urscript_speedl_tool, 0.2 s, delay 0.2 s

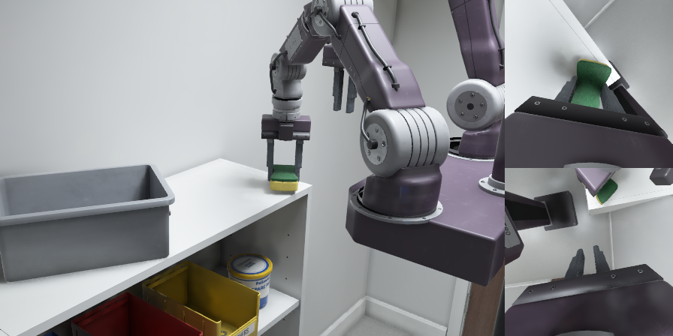R 231 316 1334, 0 100 0, -82 0 57, 22. L 86 467 1246, 0 100 0, 100 0 -4, 51. Camera 499, 1 34 94, 100 -3 0

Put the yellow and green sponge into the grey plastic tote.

speedl(in_tool([0.001, -0.002, -0.001, 0.00, 0.00, 0.00]), a=5) # right
rq_move(203) # right
speedl(in_tool([-0.146, -0.175, -0.125, 0.05, 0.00, -0.17]), a=5) # left
rq_move(142) # left
